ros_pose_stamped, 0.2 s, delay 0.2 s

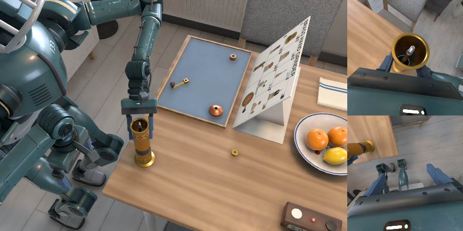R 341 -230 1020, 0 0 -100, 0 -100 0, 110. L 425 -16 904, 27 -65 -71, -93 -38 -1, 54. Base. Camera 727 -552 1843, -20 56 -81, 94 33 0
right_pose: {position: {x: 0.3405, y: -0.2296, z: 1.0202}, orientation: {x: 1.000, y: 0.000, z: 0.000, w: 0.000}}
right_gripper: {position: 0.1100}
left_pose: {position: {x: 0.4247, y: -0.0161, z: 0.9043}, orientation: {x: 0.767, y: -0.518, z: 0.315, w: 0.209}}
left_gripper: {position: 0.0536}
base: {forward: 0.0000, left: 0.0000, turn_left: 0.000}

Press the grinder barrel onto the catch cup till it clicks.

right_pose: {position: {x: 0.3404, y: -0.2298, z: 1.0205}, orientation: {x: 1.000, y: 0.000, z: 0.000, w: 0.000}}
left_pose: {position: {x: 0.4244, y: -0.0160, z: 0.8844}, orientation: {x: 0.768, y: -0.519, z: 0.312, w: 0.208}}
left_gripper: {position: 0.0425}
base: {forward: -0.0001, left: 0.0002, turn_left: 0.000}
